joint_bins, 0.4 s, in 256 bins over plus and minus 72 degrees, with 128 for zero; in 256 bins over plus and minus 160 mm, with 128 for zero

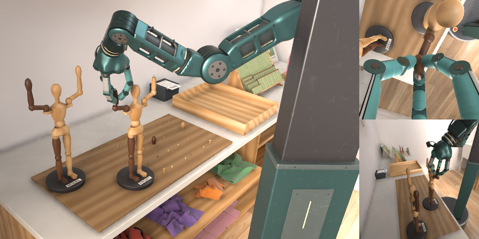R joints -103 52 69 -43 -99 -137, 50 550 355, 16 -7 -99, -74 -66 -7, 10, tips 0 -13 151, 11 6 153, -12 7 152. Torso joints 803. Base. Camera -921 451 785, 88 -9 -46, -7 -100 6

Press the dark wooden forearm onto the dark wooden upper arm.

128 127 128 128 128 128 0 128 128 128 128 128 128 128 128 128 128 128 128 128
